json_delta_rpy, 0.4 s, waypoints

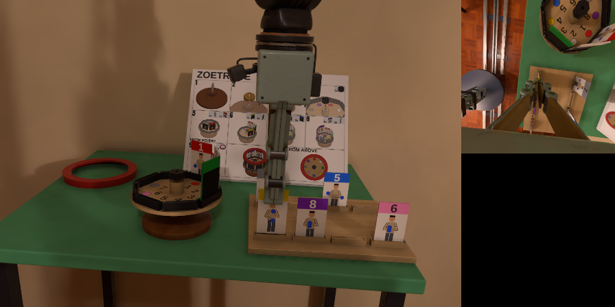R 578 377 108, 0 0 -100, 100 2 0, 1. Camera -74 413 377, 95 6 -30, 7 -100 3

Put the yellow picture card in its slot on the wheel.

{"arm": {"position": {"x": -0.6, "y": 23.5, "z": 137.8}, "rotation": {"roll": 0.2, "pitch": 0.0, "yaw": -17.8}, "grip": 0.00}}
